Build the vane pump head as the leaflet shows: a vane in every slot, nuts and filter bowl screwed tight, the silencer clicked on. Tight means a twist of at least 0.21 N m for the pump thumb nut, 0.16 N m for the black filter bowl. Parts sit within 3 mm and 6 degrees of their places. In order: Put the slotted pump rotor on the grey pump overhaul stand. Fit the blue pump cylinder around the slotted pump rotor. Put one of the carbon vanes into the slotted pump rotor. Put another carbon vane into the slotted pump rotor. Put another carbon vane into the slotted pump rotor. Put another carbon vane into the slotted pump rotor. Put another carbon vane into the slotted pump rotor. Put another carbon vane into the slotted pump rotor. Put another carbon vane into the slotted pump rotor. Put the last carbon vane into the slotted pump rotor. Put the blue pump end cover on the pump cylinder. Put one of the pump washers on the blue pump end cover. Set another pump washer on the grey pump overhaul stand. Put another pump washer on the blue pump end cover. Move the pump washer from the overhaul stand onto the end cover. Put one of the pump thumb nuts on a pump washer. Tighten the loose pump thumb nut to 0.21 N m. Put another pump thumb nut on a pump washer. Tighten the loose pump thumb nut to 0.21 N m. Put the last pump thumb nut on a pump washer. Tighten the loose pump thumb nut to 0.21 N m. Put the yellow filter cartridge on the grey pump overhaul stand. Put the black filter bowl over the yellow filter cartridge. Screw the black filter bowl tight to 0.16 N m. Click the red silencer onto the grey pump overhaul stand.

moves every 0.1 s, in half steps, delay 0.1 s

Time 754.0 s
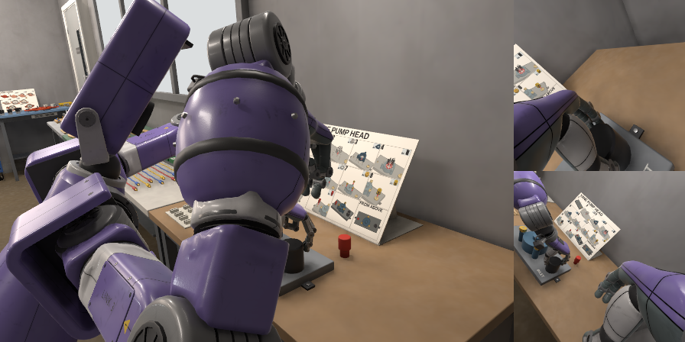C517 R511548374500600500559500580052t515513624i523580625m506581625r490540566e486552303 L512608448500600500402500482055t519490625i523420626m505420625r490458557e449547508

Lt500503500i500496500m500496500
Lt498508500i500491500m501490500r500501504
Lt497506500r500501505
Li501495500r500502506
Lt498500500r500501505
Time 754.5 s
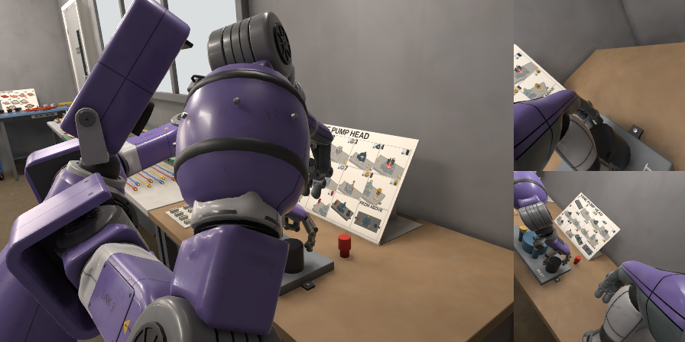C517 R511548374500600500559500580052t515513624i523580625m506581625r490540566e486552303 L512608448500600500402500482070t517496625i523412626m506411625r490459561e449547508

L499488502r500500504
L499470504
L513456510500506500500
L533450520500514500500r500500501
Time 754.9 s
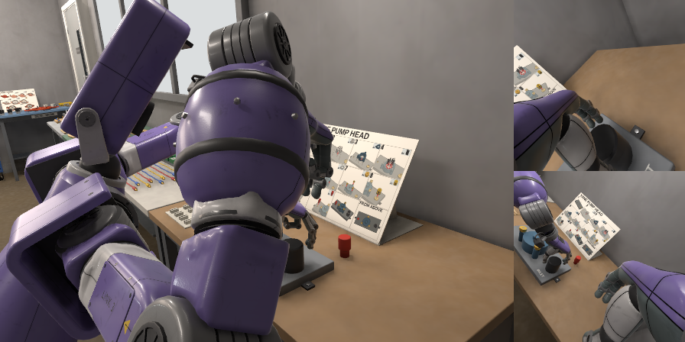C517 R511548374500600500559500580052t515513624i523580625m506581625r490540566e486552303 L512604449500600500402500482070t516496625i524411626m506410625r490460565e448545509

L560462534500522500500
L584476548500528500500
L596494555500532500500e511516494
L604504558498534499500e520524487
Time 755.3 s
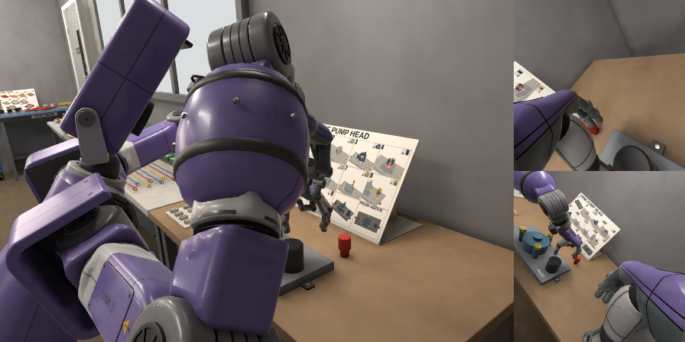C517 R511548374500600500559500580052t515513624i523580625m506581625r490540566e486552303 L526597457499600500400499499070t516496625i524411626m506410625r490460566e448546509

L595520555499532497500e526536482
L583536546499530497500e531542476
L557548531501526498500e528548479
L532550517501520498500e516542487
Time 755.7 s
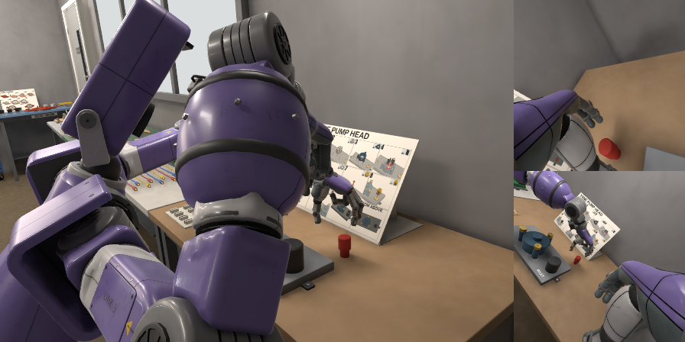C517 R511547374500600500559499580052t515513624i523580625m506581625r490540566e486552303 L544602467499600500402499522070t515496625i524411626m506410625r490460566e454554504

L510538506501512498500
L502514501
hold
hold
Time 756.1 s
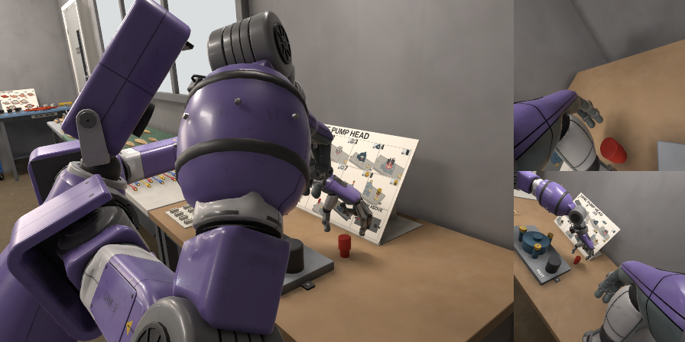C517 R511547374500600500559500580052t515513624i523580625m506581625r490540566e487552304 L547608468500600500404500529070t515496625i524411626m506410625r490460566e455558504

L500518500i500499500m501501500
L500536500500498500500t500494500i500505500m501507500
L500540500t500490500i500510500m500510500
L500530500i500504500m500504500r500500499
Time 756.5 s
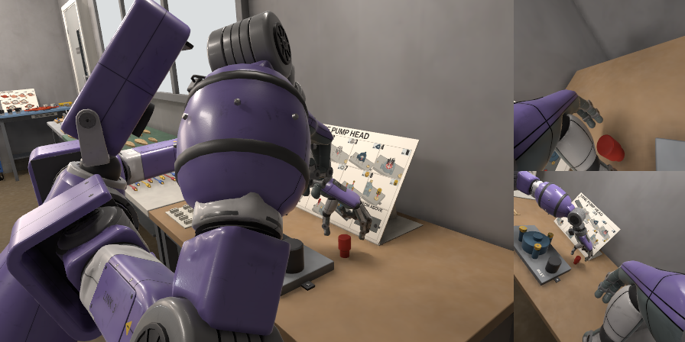C517 R511548374500600500559500580052t515513624i523580625m506581625r490540566e487553304 L547613468500600500404500528064t516493625i524413626m507414625r490460566e455560504

L500516500t499501500i500499500m500501500r500501500
L500506500t499498500i500502500m500502500r500501500
Lt500490499i499507499m500507499r500500499
Lt502473495i499514498m500514497r500500497
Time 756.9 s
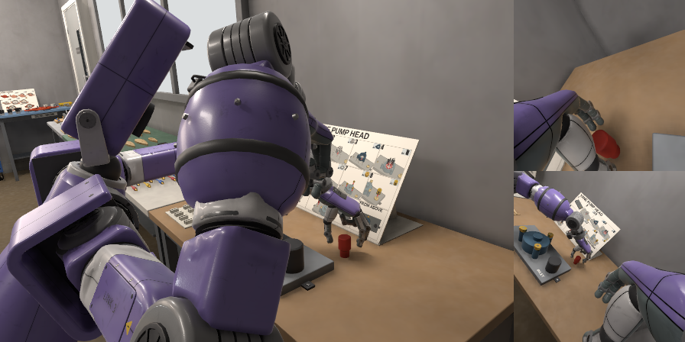C517 R511548374500600500559500580052t515513624i523580625m506581625r490540566e487553304 L547616468500600500404500528055t515488625i524418626m506419625r490460566e455562504

Lt500499500i500501500m500503500r500499500
Lt499502501i501503501m500503501
Li501503501m500502502r500500502
Lt500502500
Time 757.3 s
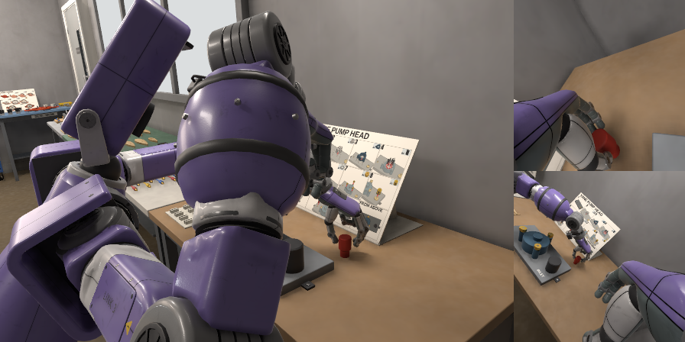C517 R511548374500600500559500580052t515513624i523580625m506581625r490540566e487552304 L547616468500600500404500528039t515480624i524425626m506426625r490459565e455562504

Li500506500m500505500
Li500506500m500506500
Li500506500m500506500
Li500507499m500506499
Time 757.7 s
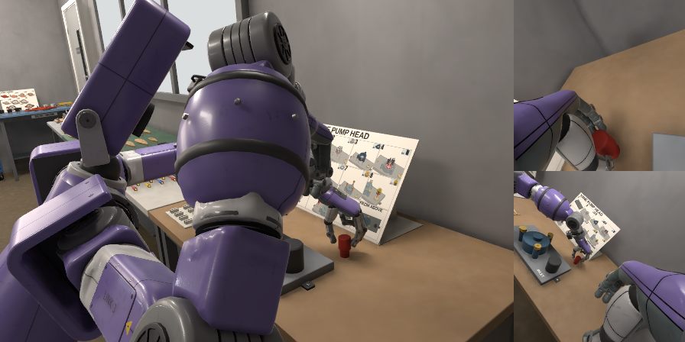C517 R511548374500600500559500580052t515513624i523580625m506581625r490540566e487552304 L547616468500600500404500528033t515481624i524433626m506433626r490460566e455562504

Li500506499m500506499
Li500506500m500505500
Li500499500m500504500
Lt501488499i499503499m500503499r500500499
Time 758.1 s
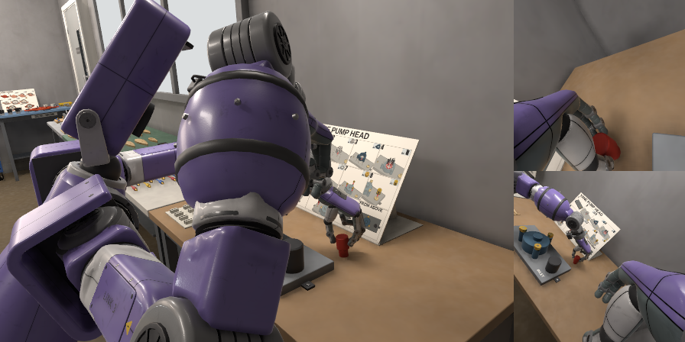C517 R511548374500600500559500580052t515513624i523580625m506581625r490540566e487552304 L547616468500600500404500528028t515482624i524439626m506439626r490460566e455562504

Lt502475494i498509496m499508495r500500497
Lt502473493i498511496m499509494
L500496500t501477494m499510495r500500497
L499480504t501476494i498514496m500513495r500500497
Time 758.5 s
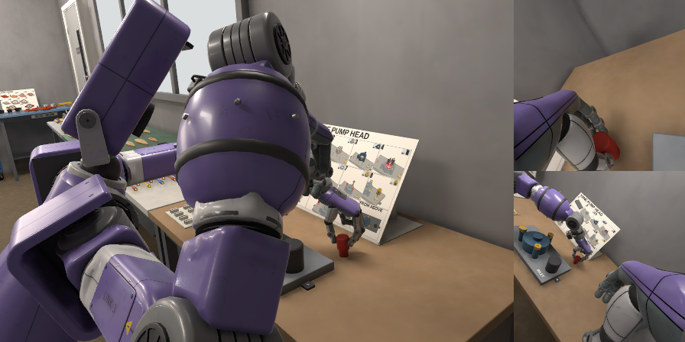C517 R511548374500600500559500580052t515513624i523580625m506581625r490540566e487553304 L547616468500600500404500528024t515478624i524438625m506439625r490460563e455562504

L495462513
L480454535t502475493r500500497e478470523
L464458559
L451466580t503472492i497514495m499514494r500499497
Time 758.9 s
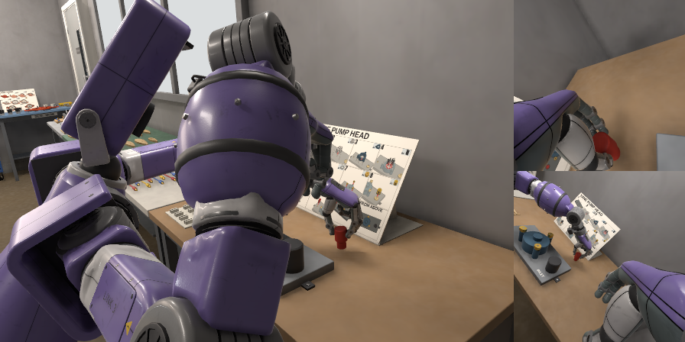C517 R511547374500600500559500580052t515513624i523580625m506581625r490540566e486552303 L544609473500600500404500528024t515478624i524439626m507439625r490460560e450557509

L446480588t503471491i497515494m499514493
L441484595t503468489i497516493m499516492r500499498
L436488597t504466488i496517493r500499498e427500549
L427490592r500499499e420496546
